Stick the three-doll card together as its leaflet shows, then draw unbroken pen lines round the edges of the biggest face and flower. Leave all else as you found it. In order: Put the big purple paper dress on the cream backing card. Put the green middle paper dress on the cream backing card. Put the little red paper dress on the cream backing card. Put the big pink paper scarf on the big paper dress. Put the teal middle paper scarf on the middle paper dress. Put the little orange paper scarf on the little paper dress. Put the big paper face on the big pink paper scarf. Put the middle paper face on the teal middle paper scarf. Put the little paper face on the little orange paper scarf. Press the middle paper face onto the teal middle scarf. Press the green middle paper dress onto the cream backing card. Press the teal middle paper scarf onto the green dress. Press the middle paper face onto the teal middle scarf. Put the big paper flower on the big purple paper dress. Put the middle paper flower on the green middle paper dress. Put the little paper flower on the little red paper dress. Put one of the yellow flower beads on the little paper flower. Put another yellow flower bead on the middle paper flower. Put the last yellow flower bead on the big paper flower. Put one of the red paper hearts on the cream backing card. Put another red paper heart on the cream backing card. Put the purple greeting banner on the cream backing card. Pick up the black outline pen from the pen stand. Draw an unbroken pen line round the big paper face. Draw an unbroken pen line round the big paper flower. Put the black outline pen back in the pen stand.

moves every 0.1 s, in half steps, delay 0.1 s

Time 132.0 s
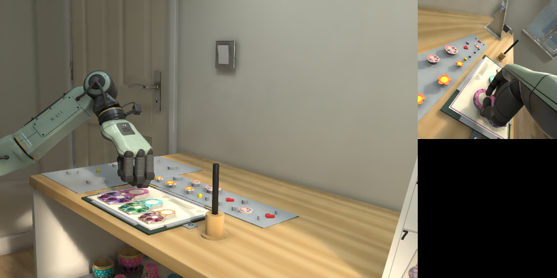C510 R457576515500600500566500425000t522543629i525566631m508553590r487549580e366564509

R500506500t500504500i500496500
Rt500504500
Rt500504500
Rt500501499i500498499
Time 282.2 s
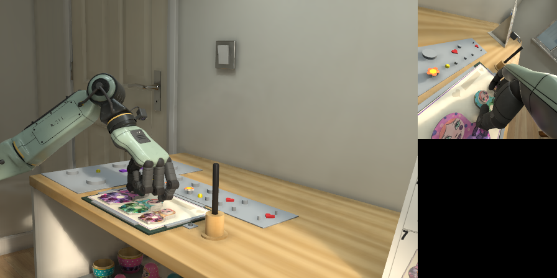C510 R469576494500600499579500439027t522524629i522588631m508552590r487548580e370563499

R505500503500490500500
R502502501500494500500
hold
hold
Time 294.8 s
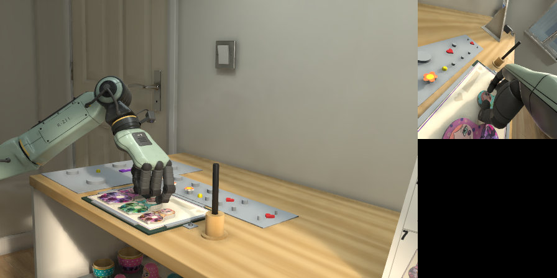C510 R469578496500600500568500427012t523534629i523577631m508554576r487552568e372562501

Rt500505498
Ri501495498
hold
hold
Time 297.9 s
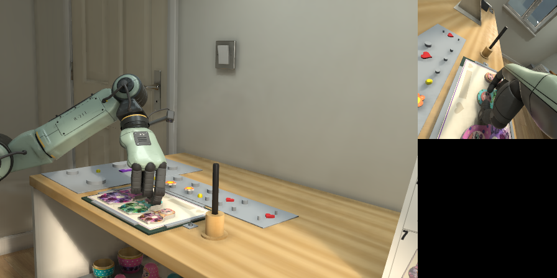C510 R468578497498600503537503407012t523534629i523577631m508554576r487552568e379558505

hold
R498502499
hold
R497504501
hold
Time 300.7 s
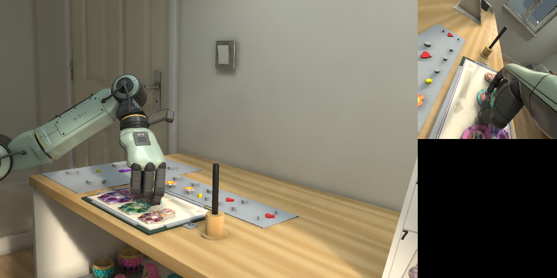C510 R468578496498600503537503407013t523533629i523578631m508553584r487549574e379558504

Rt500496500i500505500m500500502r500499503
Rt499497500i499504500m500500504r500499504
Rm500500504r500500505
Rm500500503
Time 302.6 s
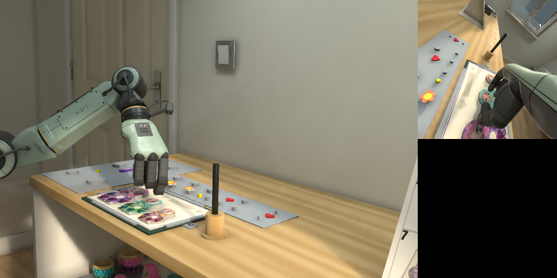C510 R469573503498600503544503410018t522530629i523582631m508552589r487549579e380557508

R513502555498478499500
R512500559498478499500
R509498560498478499500
R508498557501478498500
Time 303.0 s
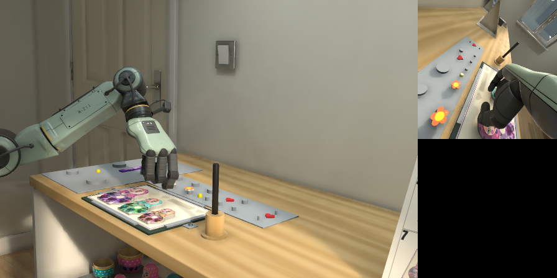C510 R472574515498600501558502419018t522530629i523582631m508552589r487549579e379556512

R509498555501478498500
R510500554501478498500
R509500555498478499500
R509500551498480499500
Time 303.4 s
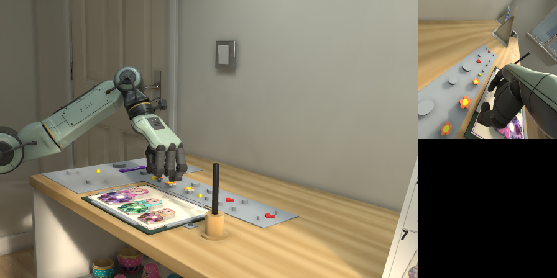C510 R474574527499600500571501430018t522530629i523582631m508552589r487549579e379555516

R507502546501482498500
R505506536501486498500
R502512523500490500500
R501512512
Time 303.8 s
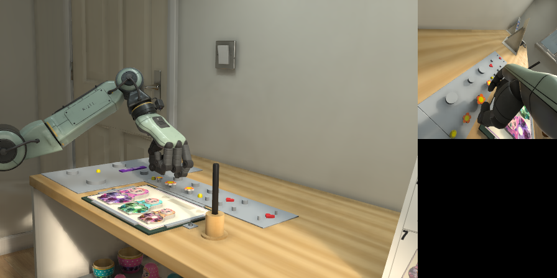C510 R475575536499600499579500439018t522530629i523582631m508552589r487549579e379554519

R501512503
hold
R501502498
hold
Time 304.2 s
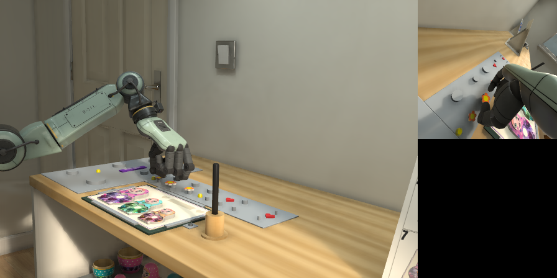C510 R476577537499600499580500440018t522530629i523582631m508552589r487549579e378555518

hold
R500502500
R500504500
R500506500
R499506497
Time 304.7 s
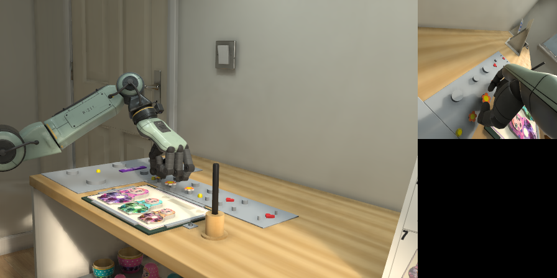C510 R476578537499600499580500440018t522530629i523582631m508552589r487549579e378555518

R499506497
R500508500
R500506500
R500504500
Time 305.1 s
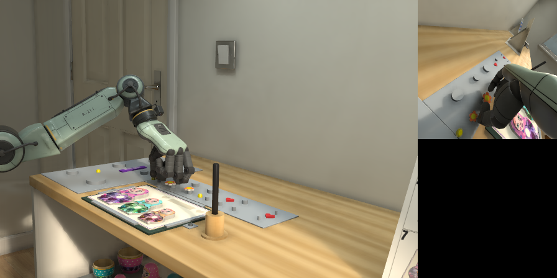C510 R476579537499600499580500440018t522530629i523582631m508552589r487549579e378555518

hold
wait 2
Rt500504500i500496500
Rt500505500i500495500
Ri500495500
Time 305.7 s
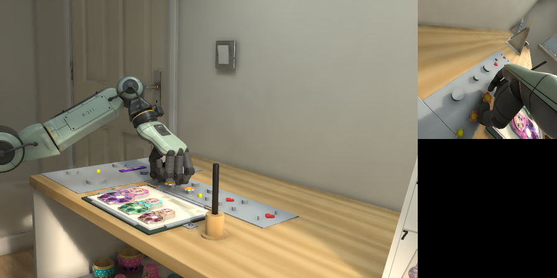C510 R476579537499600499580500440015t522532629i523580631m508552589r487549579e378555518

Ri500495500
Rt500502500i501495500
Rt500499499i500499499
Rt501502498i501497498m500500497r500500498
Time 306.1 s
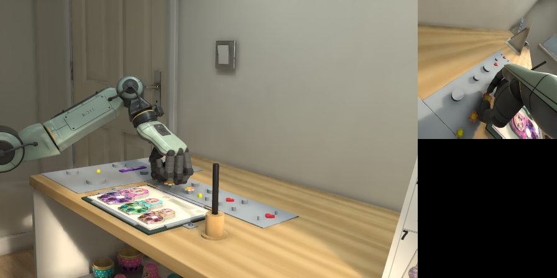C510 R476579537499600499580500440011t522534630i524576631m508552589r487549579e378555518

Rm500500496r500500496
hold
Ri500497500m500500496r500500497
Rm500500496r500501497
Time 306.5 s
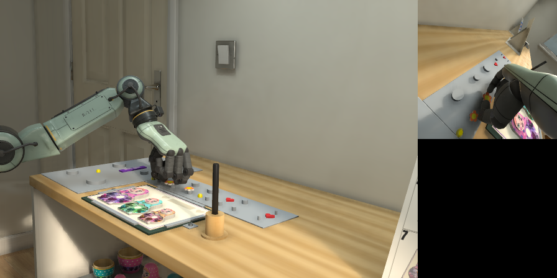C510 R476579537499600499580500440011t523534629i524576630m508553585r487549575e378555518

Ri500497499
Rm500500499
R500498500
R498494499
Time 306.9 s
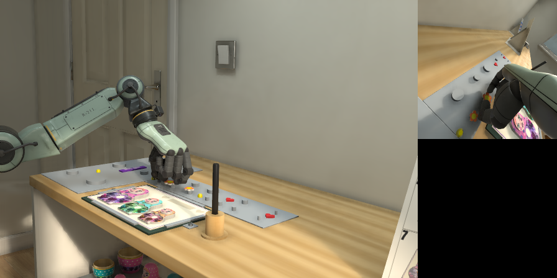C510 R476579537499600499580500440011t523534629i523577631m508553582r487550573e378555518

R499490502
R499488502
R497486496
R493484492
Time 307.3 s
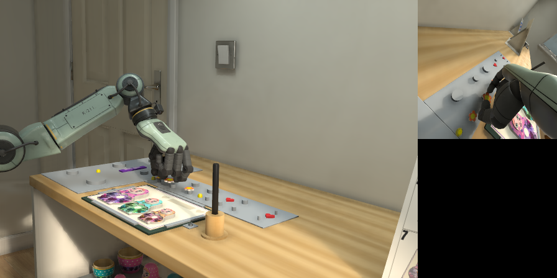C510 R476577537499600499580500440011t523534629i523577631m508553582r487550573e378555518

R484486483
R474492472
R465496461t499501500
R461496452
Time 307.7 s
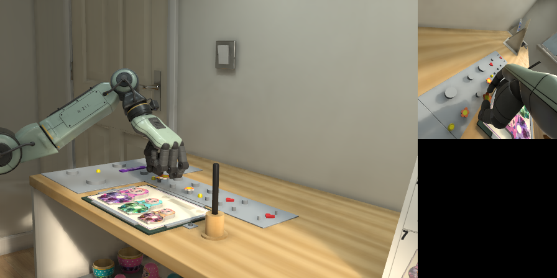C510 R471575532500600499580500440011t523534629i523577631m508553582r487550573e374558515

R455498447
R449500440
R447500439t500502499i501497499
R450500443t500503498i501495498
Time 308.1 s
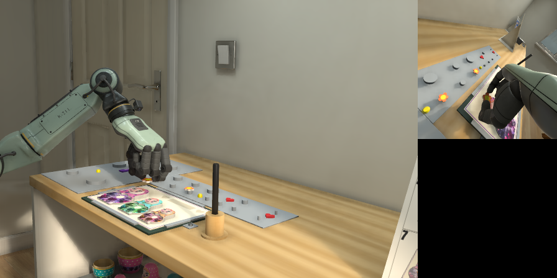C510 R461574520500600500580500440011t522534629i523576631m508553582r487550573e365565508

R455502450m500500499r500500499
R462502459499502502500t500504498m500501498r500501498
R472506471m500501497r500501497
R483512481
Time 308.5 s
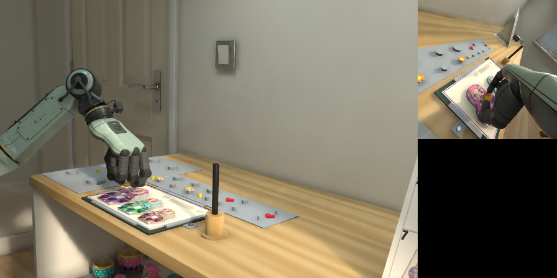C510 R451574509500600500580500439011t522534629i524576631m508553580r487550571e358568503

R492514489
R497512496
R498510499500500500500
R500508500
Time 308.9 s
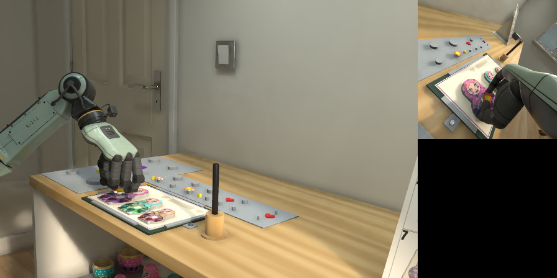C510 R449577507499600499579500439011t522534629i524576631m508554579r487551570e355569502

R501506498
hold
R500500500
hold
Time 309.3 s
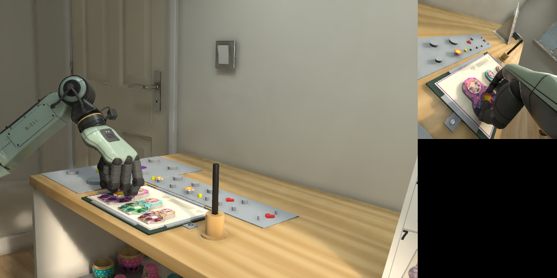C510 R449578507499600499580500439011t522534629i524576631m508554579r487551570e355570502

hold
R500500500500502500500
R500502500
R499502502500504500500
R500504500500506500500
hold
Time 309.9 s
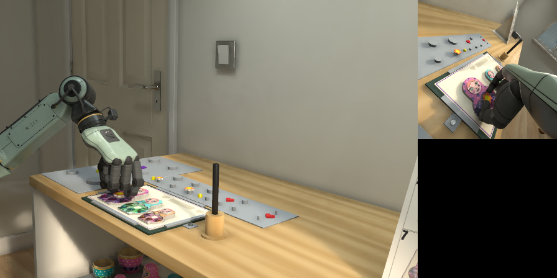C510 R449579507500600500578500437011t522534629i524576631m508554579r487551570e355569502

R500502500500502500500
hold
hold
hold
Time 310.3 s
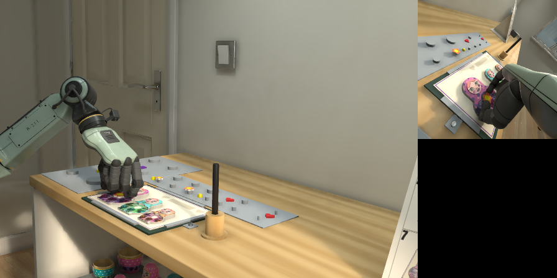C510 R449579507499600500577500436011t522534629i524576631m508554579r487551570e355569502

hold
R502502501
hold
R500502500
R498502499
R498504499
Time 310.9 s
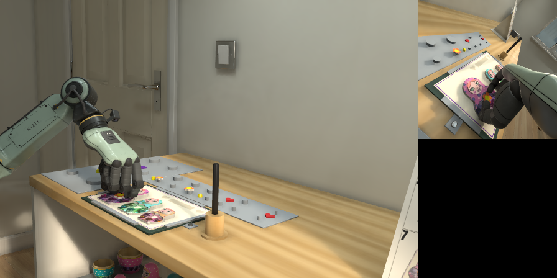C510 R450579507500600500577500436011t522534629i524576631m508554579r487551570e355569502

hold
R498506499
hold
hold
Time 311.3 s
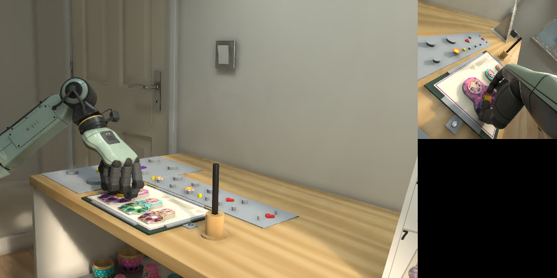C510 R450580507500600500577500436011t522534629i524576630m508554579r487551570e355570502

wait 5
Rt501503498i501496499
R498504499i500496499r500500501
Rt501502499m500499501
R499502502i500497500m500499502r500499502
R499500502t500502499m500499503r500499502
Rm500500503r500499502
R498500499r500500502
Rm500500502r500500502
Rt500501499
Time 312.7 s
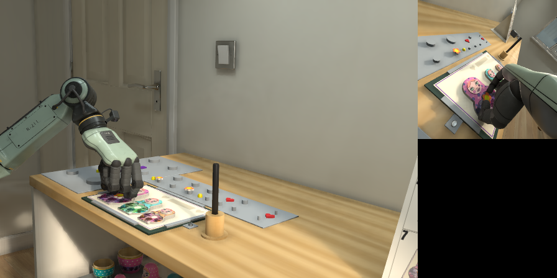C510 R449579507500600500577500436011t523534629i523576631m508552583r487550574e355570502

hold
hold
R499500502
hold
hold
hold
hold
R500498500
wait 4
R500498500
R500496500
hold
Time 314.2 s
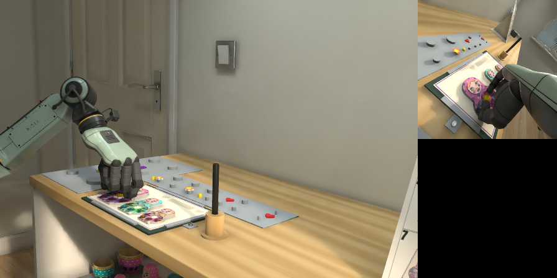C510 R449579507499600500577500436011t523534629i523576632m508552584r487550574e355569502

hold
Rt499501499m500500501r500499501
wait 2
R500502500i501497498
hold
R499502502
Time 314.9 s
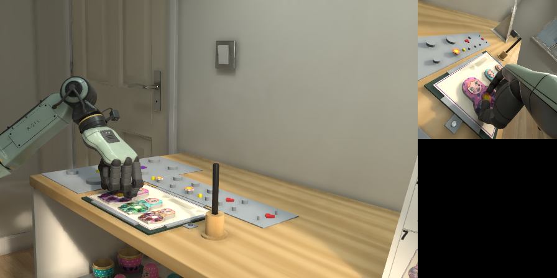C510 R450579507499600500577500436011t522534629i524576631m508552584r487549575e355569502

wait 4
Ri500498499
Rt501500500i500499500
Rt500499500i500501500
hold
Rt500498500i500502500
Rt499500500i500502500m500500502r500500501
R500496500t500501500m500500503r500500503
R500494500i500501499m500500504r500500504
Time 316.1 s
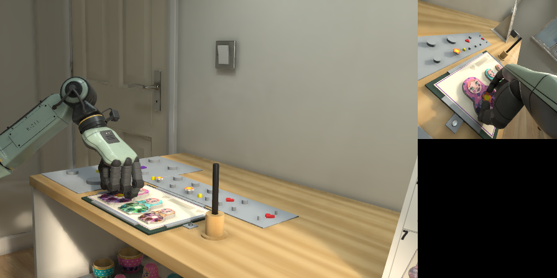C510 R449579507499600500577500436013t522533629i524579631m508552586r487549576e355569502

R500490500
R500488500
R501488498
R501486498m500500501
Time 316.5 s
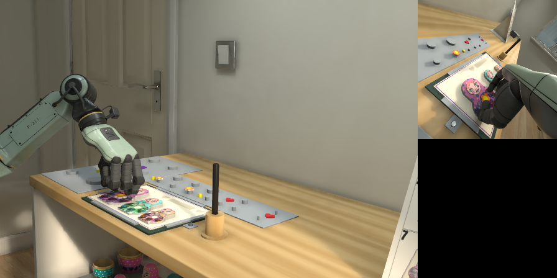C510 R450577507500600500577500436012t522534629i524579630m508552589r487549579e356569502

R507486503500502500500
R518488509500506500500
R531490515500510500500
R541496522500512500500
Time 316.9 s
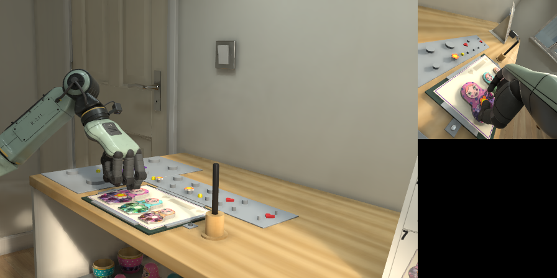C510 R452574508500600500575500434012t522534629i524579630m508552590r487549579e362567505

R550498524500514500500
R558498528500516500500
R560498531498518499500
R563500530499518497500
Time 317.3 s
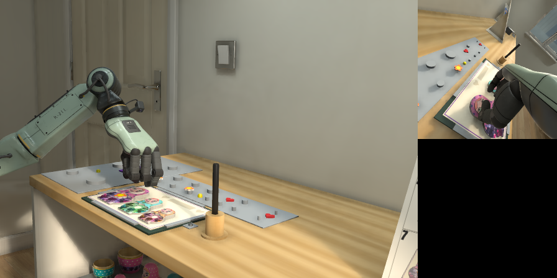C510 R464574514499600500567500425012t522534629i524579630m508552590r487549579e373560510

R563500530501518498500
R563498530501518498500
R559498529501516498500
R552500525501514498500
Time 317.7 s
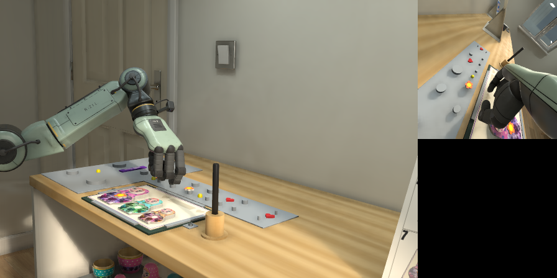C510 R478574521499600499555500417012t522534629i524579630m508552590r487549579e386550516

R544502519501512498500
R535508515501510498500
R522512509
R509514504
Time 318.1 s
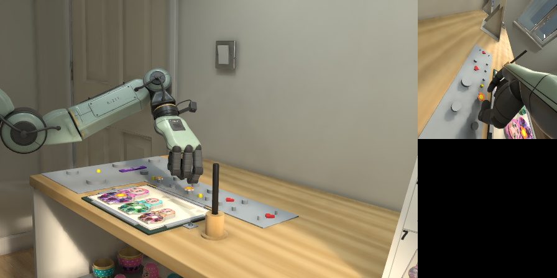C510 R487575525499600500548500412012t522534629i524579630m508552590r487549579e393542520

R500510500
R498504499500500500500
hold
hold
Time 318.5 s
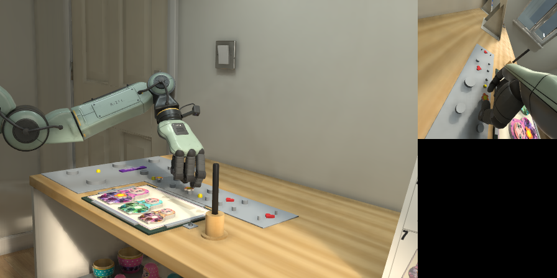C510 R488577525499600500548500412012t522534629i524579630m508552590r487549579e393543520

hold
R500502500
R501506498
R501508498
R501508498
R498506499
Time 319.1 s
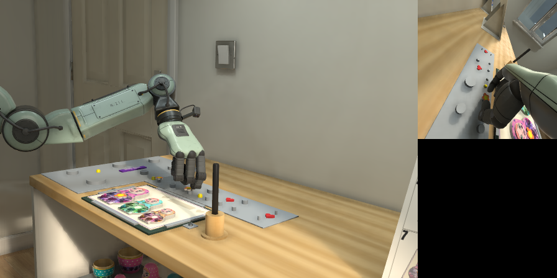C510 R488578525499600500548500412012t522534629i524579630m508552590r487549579e392543519

R498504499
R500502500
hold
hold
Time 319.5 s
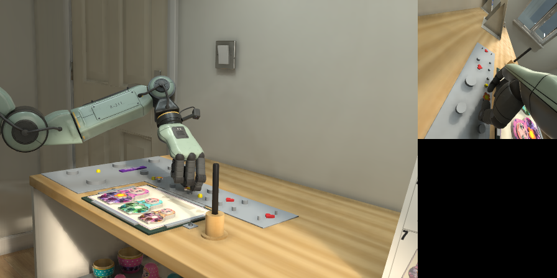C510 R488579525499600500548500412012t522534629i524579630m508552590r487549579e392543519

R499500502t500501500i500499500
Rt500505500i500495500
hold
Ri501495500
Ri501495500
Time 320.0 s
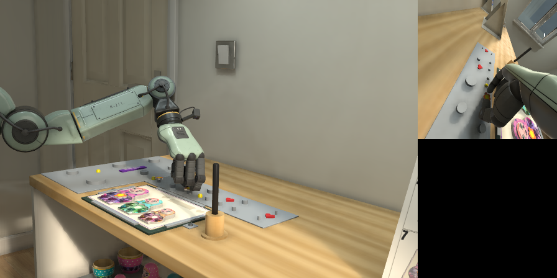C510 R488579525499600500548500412006t522538629i524575630m508552590r487549579e392543519

Rt500497500i500499500
Rt500500499i500498499m500500498r500500499
Rt500503498i500496498m500499496r500500496
hold
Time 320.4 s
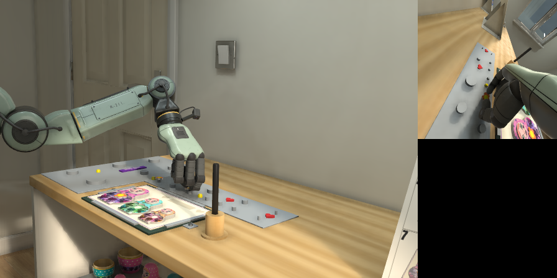C510 R488579525499600500548500412006t522537629i524572630m508552588r487549579e392543519

Rt500500501i500500501m500500502r500500502
Rt500502501i500498501
Rt500504501i500497501
Rt500505500i501495500r500500501
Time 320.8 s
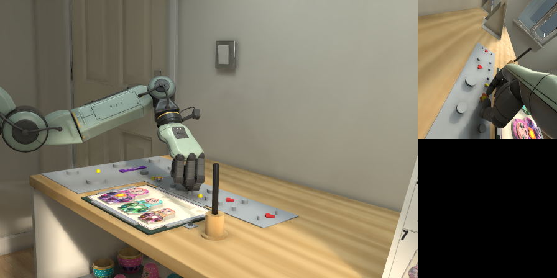C510 R488579525499600500548500412001t522540629i524569630m508552589r487549579e392543519

Rt500505500i501495500
Rt500504500i501495500
Rt500499500i499500500
Rt500501499i500498498m500500499r500500499
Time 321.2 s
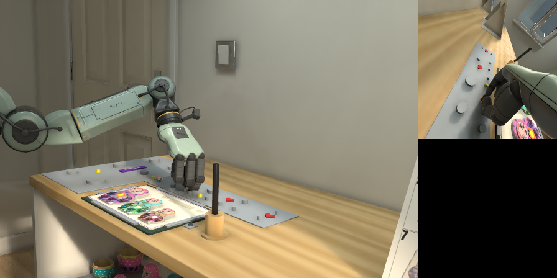C510 R488579525499600500548500412000t522545629i525565632m508552589r487549580e392543519

Rt501502498i501497497m500500496r500500496
hold
Rt500503499i500496498m500500496r500500496
Ri500496498m500500496r500500497
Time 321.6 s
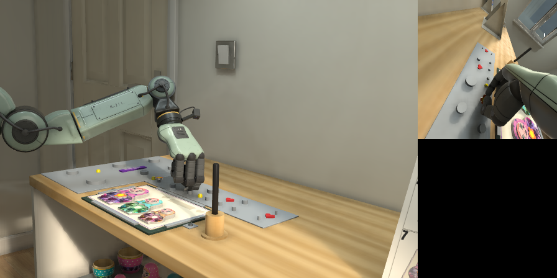C510 R488579525499600500548500412000t523545628i525565630m508552586r487549576e392543519

Rm500500496r500500497
Rm500500496r500500497
hold
Rm500501497r500501497
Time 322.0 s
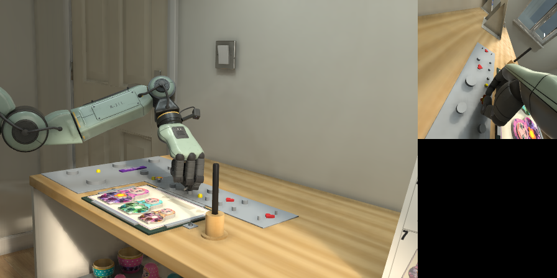C510 R488579525499600500548500412000t522545628i525565631m508552581r487549572e392543519

R500500500
R500498500
Rr500501499
R500498500
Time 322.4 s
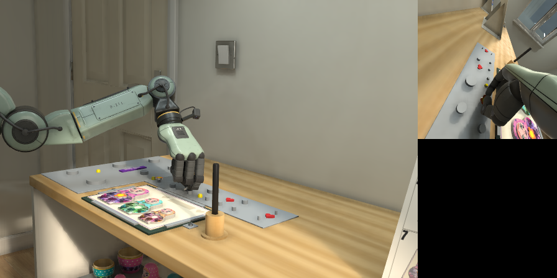C510 R488579525499600500548500412000t522545628i525565631m508553578r487550570e392543519

R500496500
R498494499
hold
hold
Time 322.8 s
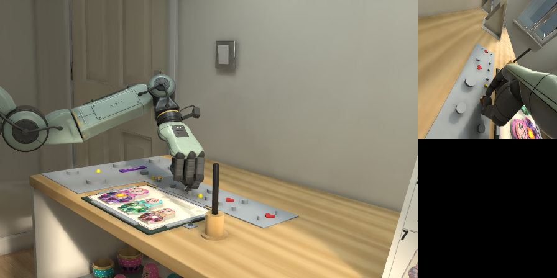C510 R488578525499600500548500412000t522545628i525564630m508553578r487551569e392543519

hold
R500496500t500501500i500498499
R500492500t500500501i500499500
R502490501t500499500i500501500
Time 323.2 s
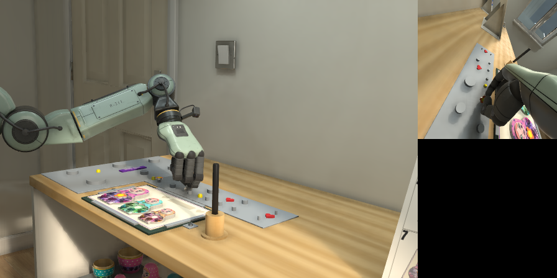C510 R488577525499600500548500412000t522545628i525564630m508553578r487551569e392543519

R500490500i500502500
R500492500t500497500i499506500m500500502r500499503
R500494500t500493500i499509500m500499507r500499506
Rt500490501i498511500m499500507r500498507
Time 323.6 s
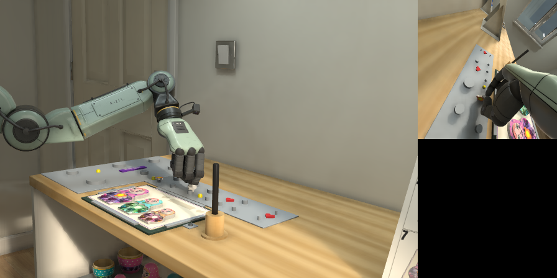C510 R488575525499600500548500412000t522543628i525568630m508553580r487550571e393542520

Rt500490501i499510500m499500507r500499506
R498500499t500494500m500500503r500499504
Rt500498500m500500503r500500503
Rm500500502
